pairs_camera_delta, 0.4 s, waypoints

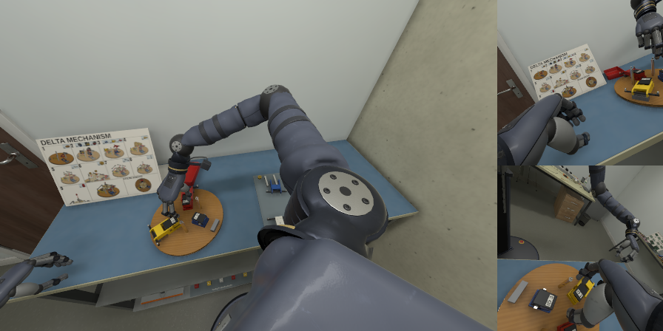R -238 145 593, 2 69 72, -45 65 -61, 54, tips 15 12 124, 24 81 126, 6 81 126, -10 40 66, -22 39 60. L -545 308 488, 27 34 90, 19 90 -40, 20, tips 15 -30 124, 21 -64 126, 4 -64 125, -12 -65 122, -27 -67 110. Base. Head -55 46. Camera 665, 0 -70 -72

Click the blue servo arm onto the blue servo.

R: position x=+41 y=-9 z=+18 rotation rx=+0.1 ry=+17.7 rz=+18.6 grip=-1 thumb thumb_x=+0 thumb_y=-1 thumb_z=+0 index index_x=+0 index_y=+1 index_z=+0 middle middle_x=+0 middle_y=+0 middle_z=+0 ring ring_x=+0 ring_y=+0 ring_z=+0 little little_x=+0 little_y=+0 little_z=+0 | L: position x=+0 y=+0 z=+0 grip=-1 thumb thumb_x=+0 thumb_y=+0 thumb_z=+0 index index_x=+0 index_y=+0 index_z=+0 middle middle_x=+0 middle_y=+0 middle_z=+0 ring ring_x=+0 ring_y=-1 ring_z=+0 little little_x=+0 little_y=-1 little_z=+0 | base forward=+0 left=+0 turn_left=+0.0
